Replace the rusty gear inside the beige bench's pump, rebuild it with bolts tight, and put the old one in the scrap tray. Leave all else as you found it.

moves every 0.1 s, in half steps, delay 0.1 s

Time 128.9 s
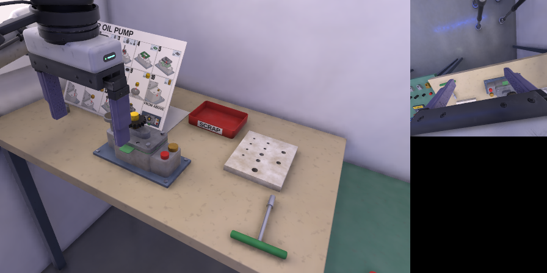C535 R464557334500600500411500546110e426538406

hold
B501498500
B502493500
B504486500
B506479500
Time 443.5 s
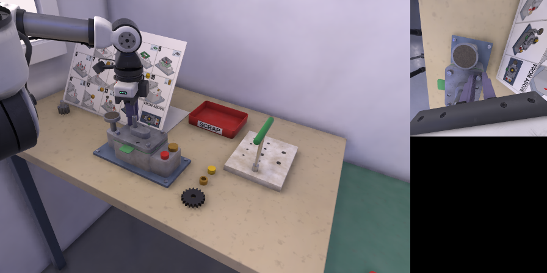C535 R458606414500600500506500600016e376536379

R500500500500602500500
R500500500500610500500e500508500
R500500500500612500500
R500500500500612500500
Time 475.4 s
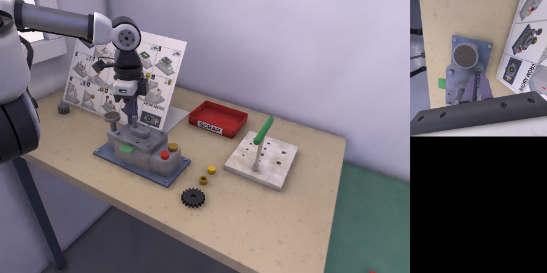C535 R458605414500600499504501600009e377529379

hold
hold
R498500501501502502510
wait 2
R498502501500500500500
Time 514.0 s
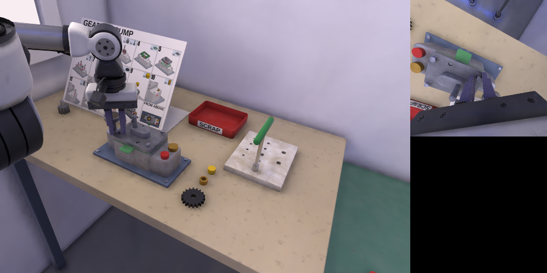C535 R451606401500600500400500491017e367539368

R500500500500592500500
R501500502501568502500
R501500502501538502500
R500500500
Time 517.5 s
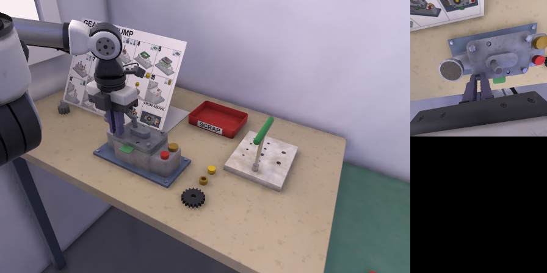C535 R451606400500600500591500459009e367535369

R502500503502388499500
R502500503502386499500
R502500503502386499500
R500500504502388499500
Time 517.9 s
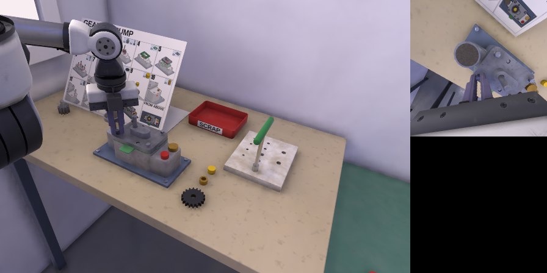C535 R451606400500600500589500546009e368534369

R500500504500388500500
R500500504500392500500e501498502
R502500503502408499500
R502500503502432499500
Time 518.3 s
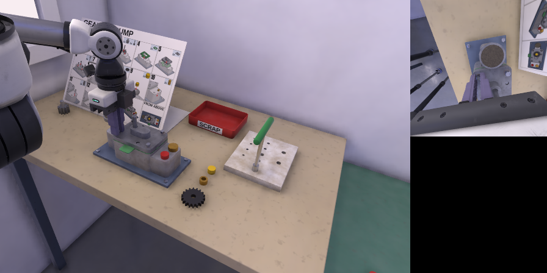C535 R451606400500600500532500595009e368533369

R501500502500462500500
hold
hold
R499498503
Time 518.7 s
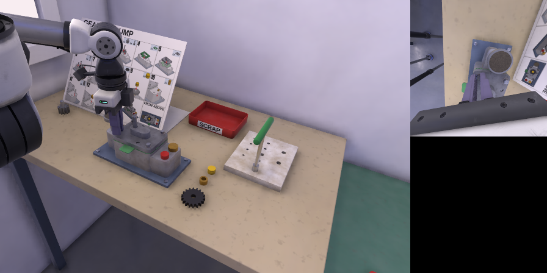C535 R451606400500600500509500600009e368533369

R499496503
R499496503
hold
hold
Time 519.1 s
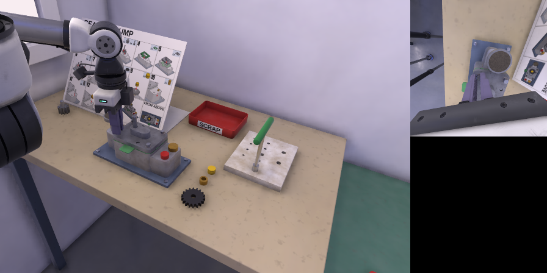C535 R451605401500600500509500600009e368532369

hold
hold
R501502502
R501506502503500501510
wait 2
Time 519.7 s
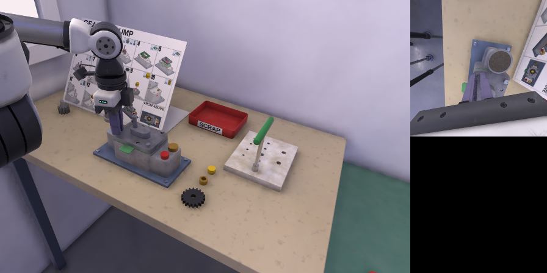C535 R451606401500600500509500600009e368532369

R501500502500500500500
hold
hold
R500500500
hold
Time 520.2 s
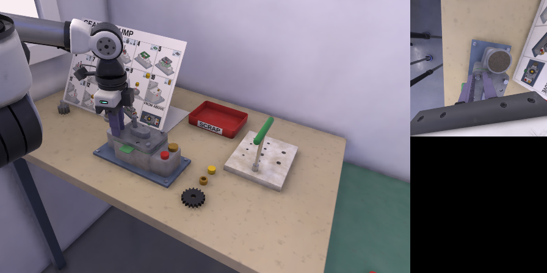C535 R451606401500600501509500600019e368532369

hold
R501496497
R501490497499500498500
R501482497
R502478499500506500500
R504478495500532500500
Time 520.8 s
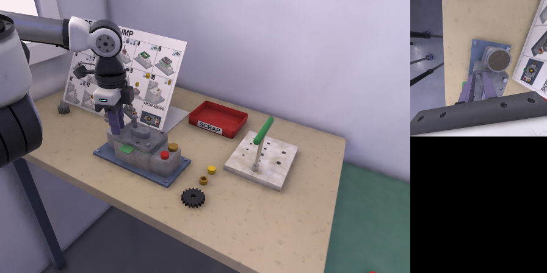C535 R452604401500600500509500600019e368532368

R506482494500562500500
R508488490500584500500e503510505
R511494488500596500500
R513498487500602500500
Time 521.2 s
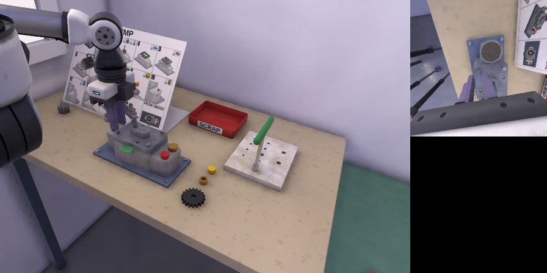C535 R453600399500600500545500589019e368531369

R513498490500604500500
R510496489500604500500
R509496488500604500500
R509496488500604500500e504514507
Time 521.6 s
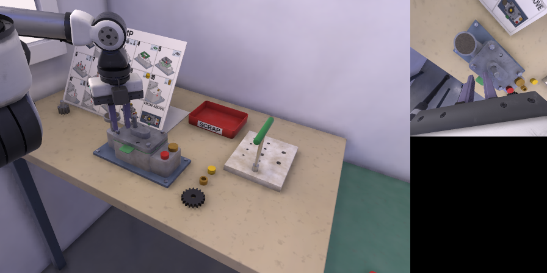C535 R455600397500600500593500537019e369533370

R511496488500602500500
R511498488500602500500
R510498489500604500500
R509498488500604500500
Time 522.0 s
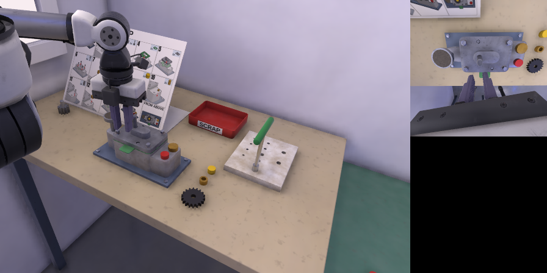C535 R457599394500600500594500466019e370535372

R510498486500604500500
R511498488500602500500e506516510
R513498490500602500500
R513500494500604500500
